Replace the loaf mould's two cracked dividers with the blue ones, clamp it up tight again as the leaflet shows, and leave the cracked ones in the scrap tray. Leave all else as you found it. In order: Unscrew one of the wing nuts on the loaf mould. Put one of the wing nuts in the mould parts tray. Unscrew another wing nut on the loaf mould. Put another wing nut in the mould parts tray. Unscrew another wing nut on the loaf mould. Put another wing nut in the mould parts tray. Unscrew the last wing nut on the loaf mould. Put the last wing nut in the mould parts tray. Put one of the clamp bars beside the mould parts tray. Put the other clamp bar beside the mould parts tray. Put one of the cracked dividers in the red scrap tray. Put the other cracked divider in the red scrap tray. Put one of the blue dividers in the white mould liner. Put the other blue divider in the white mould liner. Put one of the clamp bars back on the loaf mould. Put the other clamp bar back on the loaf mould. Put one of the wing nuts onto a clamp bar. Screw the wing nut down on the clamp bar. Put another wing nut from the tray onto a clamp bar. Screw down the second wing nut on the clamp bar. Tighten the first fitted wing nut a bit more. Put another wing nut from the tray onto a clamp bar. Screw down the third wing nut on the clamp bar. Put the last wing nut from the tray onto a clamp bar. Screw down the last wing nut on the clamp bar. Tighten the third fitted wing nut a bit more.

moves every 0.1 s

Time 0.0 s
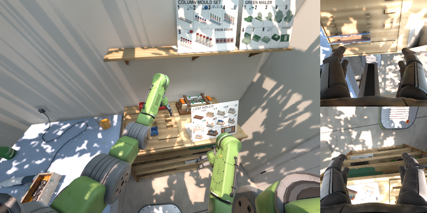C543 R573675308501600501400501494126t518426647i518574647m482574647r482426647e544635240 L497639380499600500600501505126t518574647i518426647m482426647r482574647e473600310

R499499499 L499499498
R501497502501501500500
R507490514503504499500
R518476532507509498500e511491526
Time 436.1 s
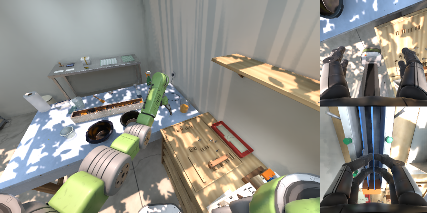C543 R666673262501600500408501460000t519494645i518507646m482507646r482494646e590618250 L496637380499600499600501505126t518574647i518426647m482426647r482574647e472601311

R499504498
R499503498
R499503498
R499502499
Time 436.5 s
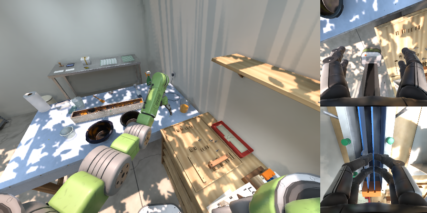C543 R666675262501600500408501460000t519494645i518507646m482507646r482494646e590619250 L496637380499600499600501505126t518574647i518426647m482426647r482574647e472601311

R498501499
R498501499
R499501499
R499502499
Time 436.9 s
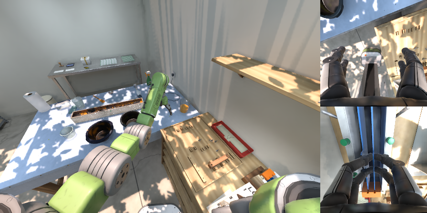C543 R666676262501600501408501460000t519494645i518507646m482507646r482494646e590619250 L496637380499600499600501505126t518574647i518426647m482426647r482574647e473601311

R499499499
hold
hold
hold
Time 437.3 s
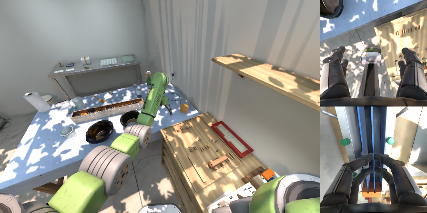C543 R666676262501600501408501460000t519494645i518507646m482507646r482494646e589619250 L496637380499600499600501505126t518574647i518426647m482426647r482574647e472601311

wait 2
Rt500509495i500486493m500486493r500514493
R499497499t500501500i500499500m500499500r500501500
R499495499t500499500i500501500m500501500r500499500
R499492499t500499500i500501500m500501500r500499500
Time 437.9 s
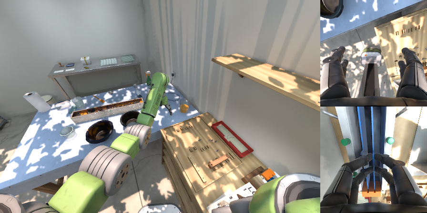C543 R666675262501600501408501460000t519492646i518508647m482508647r482492647e589619250 L496637380499600499600501505126t518574647i518426647m482426647r482574647e472601311

R499489499t500498499i500501499m500501499r500499499
R499486498i500501499m500501499r500499499
R499485498i500501499m500502499r500499499
R499487499i500502500m500502500r500498500
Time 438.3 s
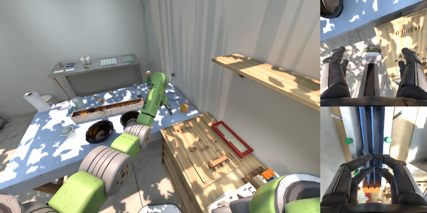C543 R666670262501600501408501460003t519490645i518509646m482510646r482491646e590617250 L496637380499600499600501505126t518574647i518426647m482426647r482574647e472601311

R499492499t500499501r500497501
Rt500498501i500502501m500501501
Rm500501501
Rt499499501r500499500
R498498500t499496500i500503500m500503500r500497500
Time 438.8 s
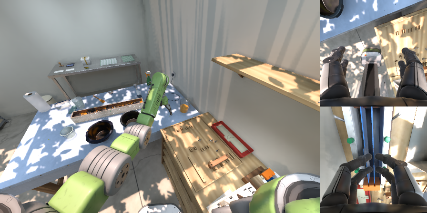C543 R666668262501600500408501460007t519488646i518511646m482512647r482488647e590616250 L496637380499600499600501505126t518574647i518426647m482426647r482574647e472601311

R494495506501498500500t500491500i500509500m500509500r500491500
R489491514501495500500t500487500i500514500m500513500r500487500
R482489523500492500500
R476489530500489500500i500507500m500507500r500493500
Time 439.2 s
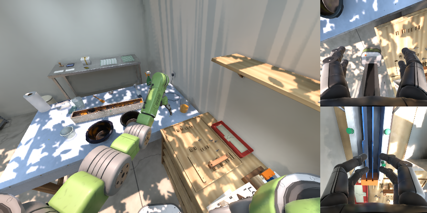C543 R662666268501600501411501454030t519477647i518523646m482522647r482478647e587615252 L496637380499600499600501505126t518574647i518426647m482426647r482574647e472601312

R473493532500485500500
R472496530500483500500
R470498528500482501500
R469499526500482501500
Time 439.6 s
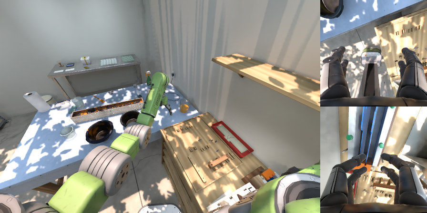C543 R651664281501600501424501435034t518475647i518525646m482525647r482475647e579616255 L496637380499600499600501505126t518574647i518426647m482426647r482574647e473601311

R468499525500482501500
R468499523501482501500
R468500523501482501500
R468501522500482500500
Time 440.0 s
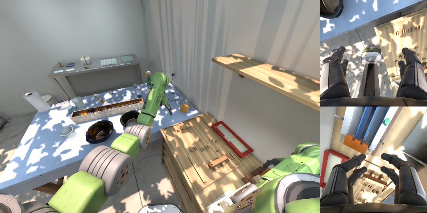C543 R638664292500600501444501417034t518475647i518525646m482525647r482475647e570616256 L496637380499600499600501505126t518574647i518426647m482426647r482574647e473601311

R468501521500482500500
R468501519500482501500e485506500
R467502518501482501500
R466503518501481501500
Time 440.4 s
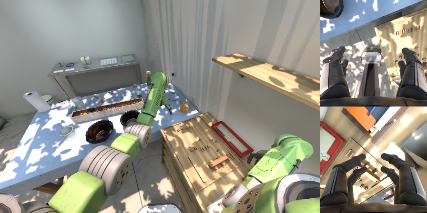C543 R625664301500600501468501405034t518475647i518525646m482525647r482475647e563618256 L497637380499600499600501505126t518574647i518426647m482426647r482574647e473600311

R466503517500481501500e486507498
R466505515500482501500
R465506514500482500500
R465505513501482500500
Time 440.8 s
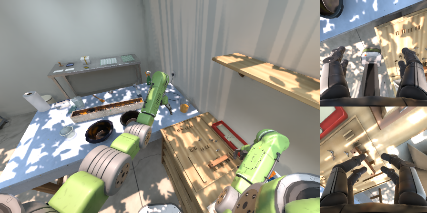C543 R611666308500600501494501400034t518475647i518525646m482525647r482475647e556620254 L497636380499600499600501506126t518574647i518426647m482426647r482574647e473600311

R462507511500482501500
R458509510500482501500
R454512508500482501500e485513489
R455516506501483500500 Le500497499
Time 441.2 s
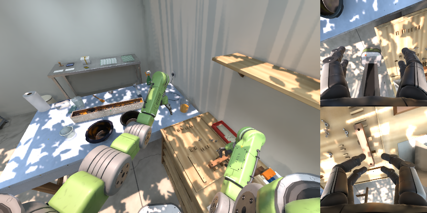C543 R594669313500600500521500402034t518475647i518525646m482525647r482475647e550622250 L497636380499600499600501505126t518574647i518426647m482426647r482574647e473600312

R466522504501484500500e491517490
R480525502501486501500
R491529500500491501500
R498524500500495500500
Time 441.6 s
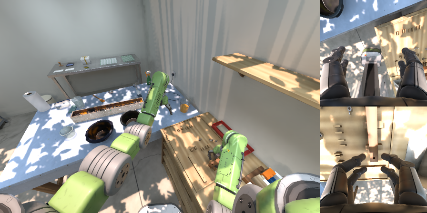C543 R584680314499600500539501408034t518475647i518525646m482525647r482475647e547628247 L497636380499600500600501505126t518574647i518426647m482426647r482574647e473600312

R500521499
R500515499
R499512498
R499510498
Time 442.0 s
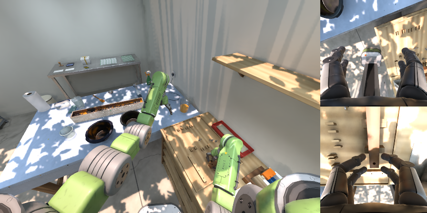C543 R584687314499600500541500409034t518475647i518525646m482525647r482475647e547631246 L497636380499600499600501505126t518574647i518426647m482426647r482574647e473600311

R500508498
R500506499
R499505499
R499503499
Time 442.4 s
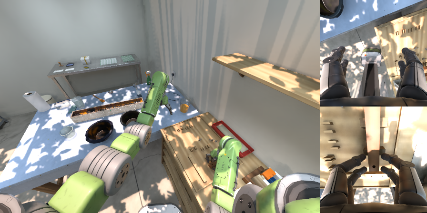C543 R584691314499600500541500409034t518475647i518525646m482525647r482475647e547633246 L497636380499600499600501505126t518574647i518426647m482426647r482574647e473600312

R499501499
hold
hold
Rt500503500i500498500m500497500r500503500
Rt500505500i500492500m500495500r500505500
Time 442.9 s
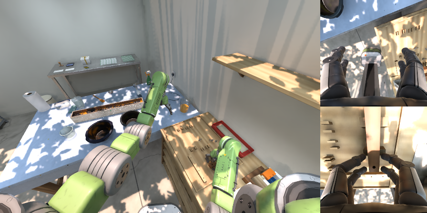C543 R584691314499600500541501409034t518475647i518525646m482525647r482475647e547633246 L497636380499600499600501505126t518574647i518426647m482426647r482574647e473600312

Rt500505500i500494500m500495500r500505500
Rt500505500m500495500r500505500
Rt500505500i500495500m500495500r500505500
Rt500500499i500499500m500495500r500505500
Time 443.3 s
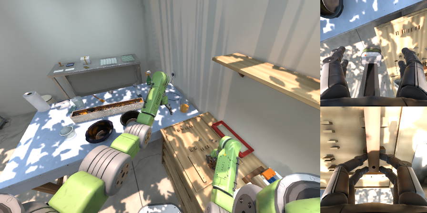C543 R584691314500600500541501409024t518480647i518520647m482520647r482481647e547633246 L497636380499600499600501505126t518574647i518426647m482426647r482574647e473600312

Rt500506498i500490497m500490497r500510497
R500499498t500513495i500480492m500481492r500519492
Rt500519492i500473487m500474487r500526487
Ri500474488m500475488
hold
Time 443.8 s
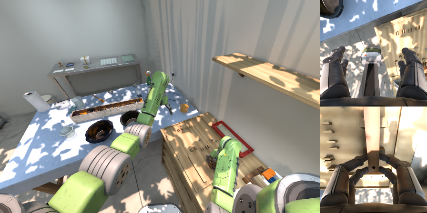C543 R584691314499600500541501409020t518482646i518518646m482518646r482482646e547633246 L497636380499600499600501505126t518574647i518426647m482426647r482574647e473600312

Ri500475489
hold
R499497499
R499495499
R499492499
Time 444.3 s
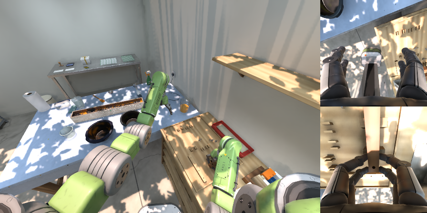C543 R584690314500600500541501409020t518482646i518518646m482518646r482482646e547632246 L497636380499600499600501505126t518574647i518426647m482426647r482574647e473600312

R499490499
R499489499
R499487499
R499481499
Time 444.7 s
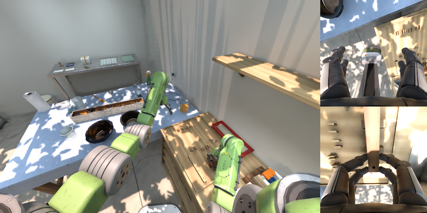C543 R584685314500600500541501409020t518482646i518518646m482518646r482482646e547631246 L497636380499600499600501505126t518574647i518426647m482426647r482574647e473600312

R500476499
R505471499
R513469499
R528472498
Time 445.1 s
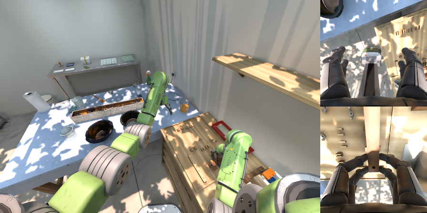C543 R588674314500600501541501409020t518482646i518518646m482518646r482482646e548626248 L497636380499600499600501505126t518574647i518426647m482426647r482574647e473600312

R543477497
R548483494
R545488491500500500500
R543490487
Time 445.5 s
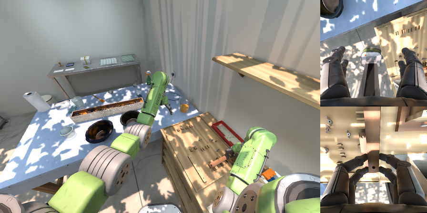C543 R607668311498600501541501409020t518482646i518518646m482518646r482482646e555621255 L497636380499600499600501505126t518574647i518426647m482426647r482574647e473600311

R543490483
R543491479
R542492476
R539494473
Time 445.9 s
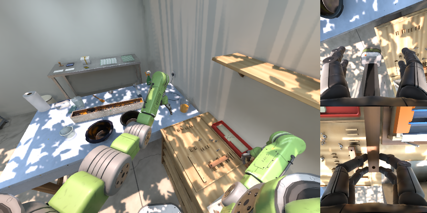C543 R626664303498600501541501409020t518482646i518518646m482518646r482482646e564618258 L497636380499600500600501505126t518574647i518426647m482426647r482574647e473600311

R536496471
R531497468
R527498466
R524498463
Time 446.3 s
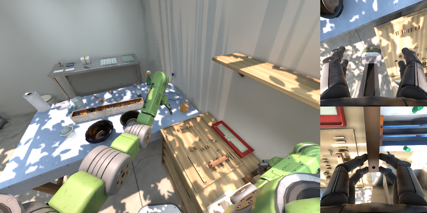C543 R639664289498600501541501409020t518482646i518518646m482518646r482482646e570616256 L496636380499600499600501505126t518574647i518426647m482426647r482574647e473600311

R523499460
R523499459
R522500458
R521500457
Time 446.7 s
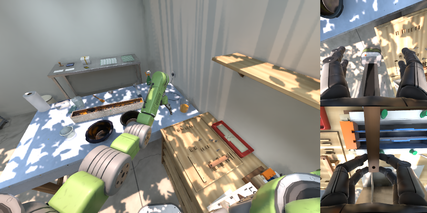C543 R649664273499600501541502409020t518482646i518518646m482518646r482482646e575615252 L496636380499600499600501505126t518574647i518426647m482426647r482574647e473600312

R520500456
R519499456
R518499456
R517500454
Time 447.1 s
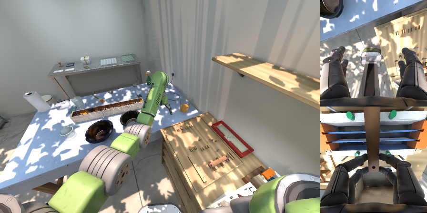C543 R657664254499600501541502409020t518482646i518518646m482518646r482482646e581613247 L496636380499600499600501505126t518574647i518426647m482426647r482574647e473600312

R516500453
R515502454
R513504459
R509508471
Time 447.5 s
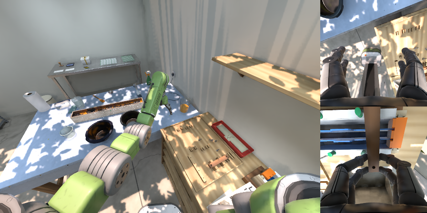C543 R663666237499600501541501409020t518482646i518518646m482518646r482482646e587612241 L496636380499600499600501505126t518574647i518426647m482426647r482574647e473600312

R506511483
R503507492
hold
hold
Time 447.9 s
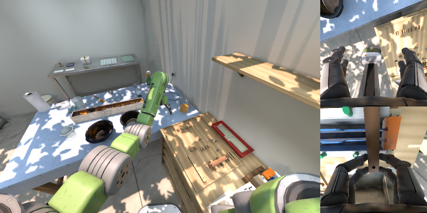C543 R665669234499600501541501409020t518482646i518518646m482518646r482482646e588613240 L496636380499600499600501505126t518574647i518426647m482426647r482574647e472600312

R498499499
hold
R499500499
R500501500
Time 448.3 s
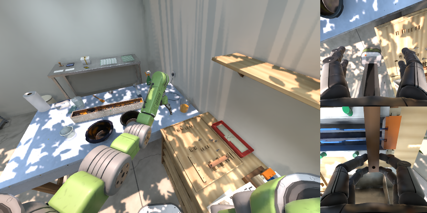C543 R665669234499600501541501409020t518482646i518518646m482518646r482482646e588613240 L496636380499600499600501505126t518574647i518426647m482426647r482574647e473600312

R499502500
R499502500
R499502500
R499501499
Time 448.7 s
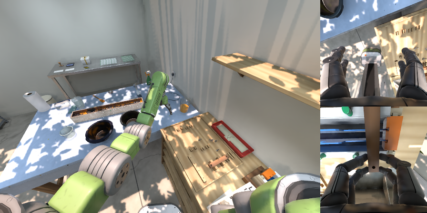C543 R665670234499600500541501409020t518482646i518518646m482518646r482482646e588613240 L496636380499600499600501505126t518574647i518426647m482426647r482574647e473600312

R499502499
R499502498
R499502499
R499502499
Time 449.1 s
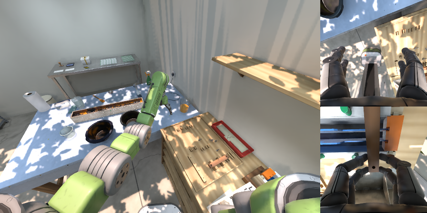C543 R665672234499600501541501409020t518482646i518518646m482518646r482482646e588614240 L496636380499600499600501505126t518574647i518426647m482426647r482574647e473600312

R498503499
R499503499
R499504499
R499504499
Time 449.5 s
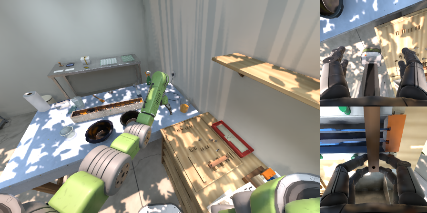C543 R665673234499600501541501409020t518482646i518518646m482518646r482482646e588615240 L496636380499600499600501505126t518574647i518426647m482426647r482574647e473600312

R498504499
R499504499
R499504499
R499503499
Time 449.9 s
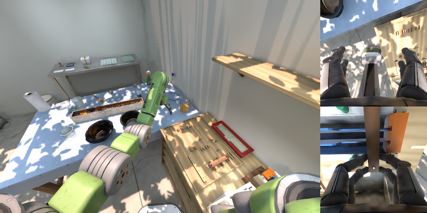C543 R665675234499600500541501409020t518482646i518518646m482518646r482482646e588616240 L496636380499600499600501505126t518574647i518426647m482426647r482574647e473600312

R499502499
R499501499
R499501499
hold
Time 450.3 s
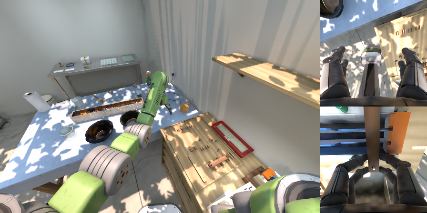C543 R665677234499600501541501409020t518482646i518518646m482518646r482482646e588616240 L496636380499600499600501505126t518574647i518426647m482426647r482574647e473600312

R499501499
R499501498
hold
R498501499
hold
R499499499
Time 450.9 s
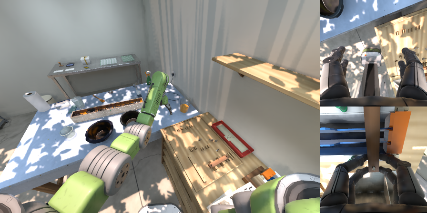C543 R665677234499600500541501409020t518482646i518518646m482518646r482482646e588616240 L496636380499600499600501505126t518574647i518426647m482426647r482574647e473600312

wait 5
Rt500513495i500480492m500481492r500519492
Rt500504499i500493498m500493498r500507498
Rt500499500i500501500m500501500r500499500
Rt500499500m500501500r500499500
